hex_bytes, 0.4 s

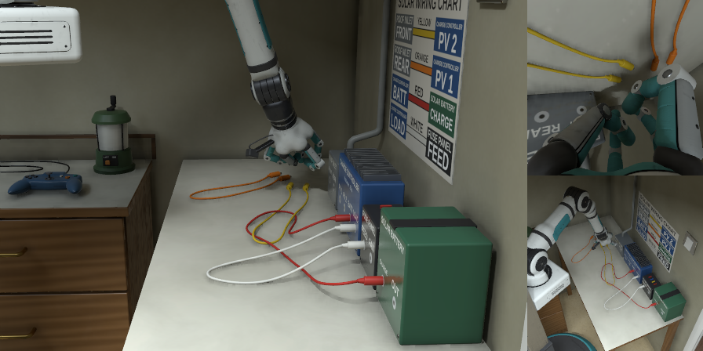R 94 388 1423, 31 82 48, 44 -57 69, 41, tips 0 28 100, 26 -8 108, 17 23 147, -16 23 147, -25 -8 109. Base. Camera 456, 0 28 96, 100 0 0

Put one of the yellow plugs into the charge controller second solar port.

8158298207FA82C7F2BE4800800800800800800800800800800800800800800800800800800
